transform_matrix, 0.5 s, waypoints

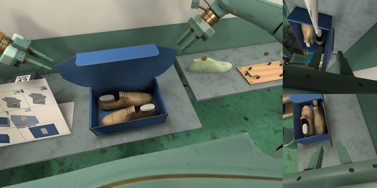R 539 -288 303, -1 60 -80, 100 0 -1, 35. L 537 274 298, -1 -60 -80, 100 0 -1, 36. Base. Head -12 57. Camera 94 -14 668, 53 -11 -84, -20 -98 0
right matrix: 0.001 1.000 -0.006 0.539 0.799 0.003 0.601 -0.288 0.601 -0.005 -0.799 0.303; gripper: 0.035
left matrix: -0.005 1.000 -0.008 0.537 0.799 -0.001 -0.601 0.274 -0.601 -0.010 -0.799 0.298; gripper: 0.036
base: 0.000 0.000 0.000
head: -0.202 1.000

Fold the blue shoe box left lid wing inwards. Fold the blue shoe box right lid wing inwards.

right matrix: -0.002 1.000 -0.002 0.539 0.809 0.002 0.587 -0.286 0.587 0.000 -0.809 0.300; gripper: 0.045
left matrix: -0.001 1.000 -0.007 0.537 0.797 -0.004 -0.603 0.274 -0.603 -0.006 -0.797 0.298; gripper: 0.034
base: 0.000 0.000 -0.001
head: -0.205 0.998
